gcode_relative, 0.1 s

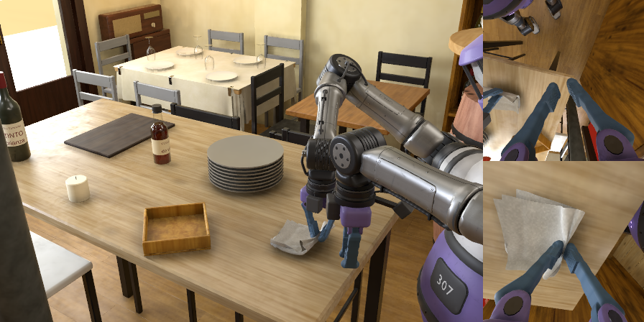R 395 -180 38, 0 0 -100, -71 70 0, 3. L 428 67 163, 0 0 -100, 26 97 0, 14. Camera 738 739 711, -16 -88 -44, -98 19 -3

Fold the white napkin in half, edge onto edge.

T1 G91 G1 X2.4 Y-2.4 Z18.9 A0.0 B0.0 C0.0 S5.3
